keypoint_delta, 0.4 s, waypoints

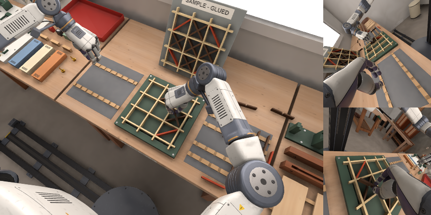R 15 687 323, -5 100 -1, -99 -5 -13, 0, tips 15 38 124, 16 54 125, 6 44 67, -9 40 59, -20 39 54. L -316 602 529, 0 100 0, -86 0 50, 17, tips 15 -31 124, 24 -62 125, 6 -62 125, -10 -40 66, -21 -39 59. Camera 740, -5 89 45, 100 5 0

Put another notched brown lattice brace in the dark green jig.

R506501490488500516488498515t502510496i502490497m500500500r500500500l500500500 L500500500504500498496500502t500500500i500500500m500500500l500500500
